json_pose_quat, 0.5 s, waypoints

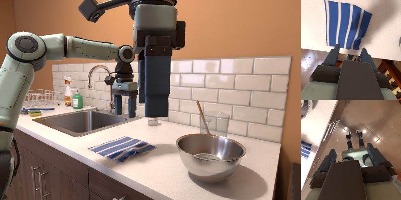R 297 24 273, 0 0 -100, 0 -100 0, 94. L 257 461 156, 0 0 -100, 69 -73 0, 65. Camera 258 -250 317, 14 98 -15, 99 -14 1
{"right": {"position": [0.297, 0.024, 0.273], "rotation": [0.000, -1.000, 0.000, 0.000], "gripper": 0.094}, "left": {"position": [0.257, 0.461, 0.156], "rotation": [0.000, -0.929, -0.370, -0.002], "gripper": 0.065}}

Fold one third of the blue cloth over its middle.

{"left": {"position": [0.255, 0.408, 0.082], "rotation": [-0.001, -0.930, -0.367, -0.002], "gripper": 0.040}}
